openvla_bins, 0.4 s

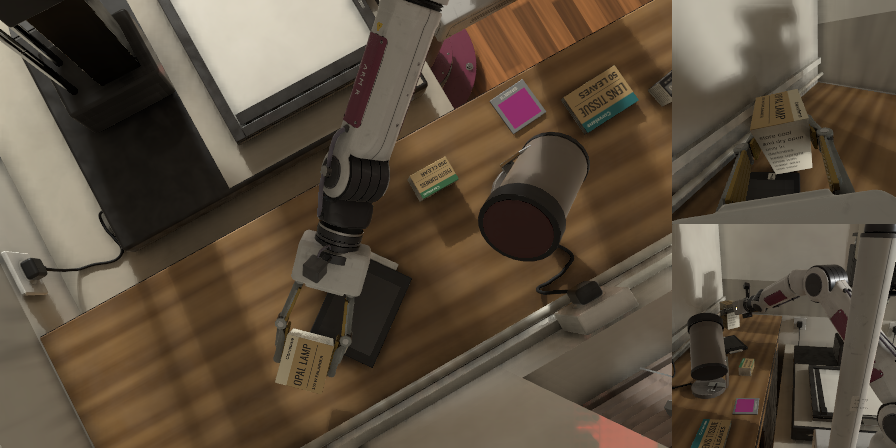R -42 192 870, -24 93 28, -97 -26 2, 66. Camera 1975, 1 -10 -99

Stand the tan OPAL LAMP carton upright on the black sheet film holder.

168 97 135 129 127 106 113
